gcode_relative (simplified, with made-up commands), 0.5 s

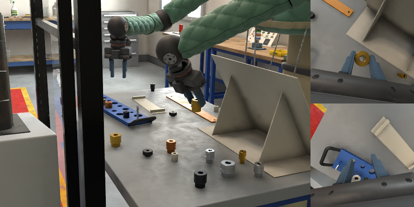R 702 -281 118, 0 0 -100, -80 61 0, 43. L 644 295 139, -54 -19 -82, -33 94 0, 34. Base. Camera 1264 1331 462, -40 -88 -27, -91 42 1

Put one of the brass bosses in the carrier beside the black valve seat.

T1 G91 G1 X-105.3 Y-55.9 Z0.5
T2 G91 G1 X49.7 Y-112.4 Z0.4 A0.2 B-0.1 C9.5 S22.3
